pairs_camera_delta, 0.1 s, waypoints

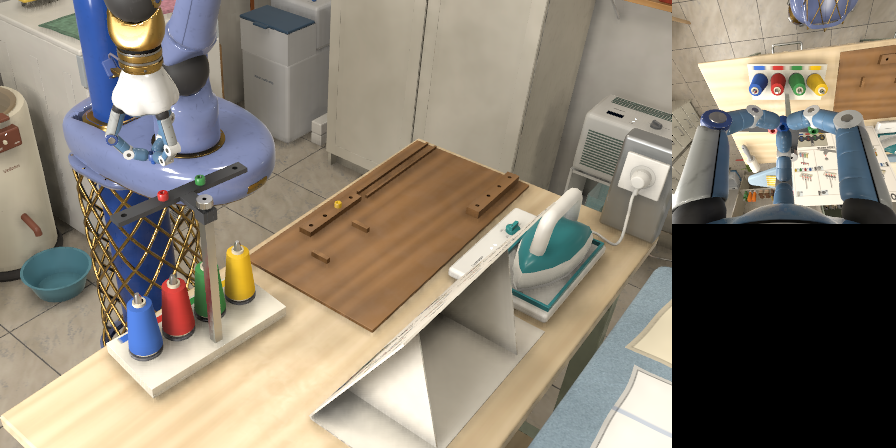R -273 -99 1092, -4 80 60, 97 -13 23, 10, tips 0 -14 132, 11 6 132, -11 6 132. Base. Camera 916, 4 -80 -59

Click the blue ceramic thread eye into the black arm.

position x=-24 y=+48 z=-50 rotation rx=-0.3 ry=-2.1 rz=-1.7 grip=-10 thumb thumb_x=+0 thumb_y=+7 thumb_z=-4 index index_x=-7 index_y=-6 index_z=-6 middle middle_x=+8 middle_y=-5 middle_z=-5 | base forward=+0 left=-1 turn_left=+0.0
